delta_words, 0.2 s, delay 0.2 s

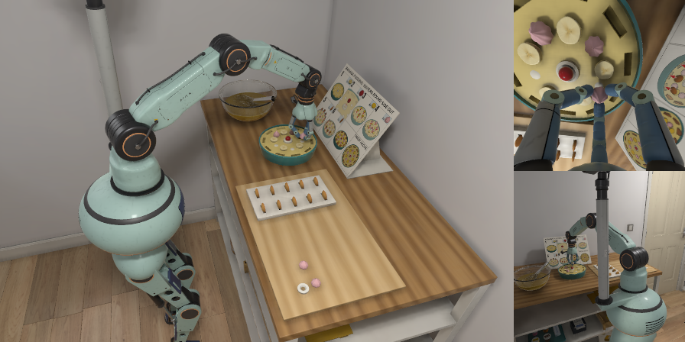R 182 843 1255, 0 100 0, 100 0 -7, 22, tips 0 -19 146, 17 9 146, -17 9 146. Base. Camera 921, 0 63 77, 100 0 0

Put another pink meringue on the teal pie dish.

R down 17 away 1 close 15t500503499i495498498m505498498 B500500500
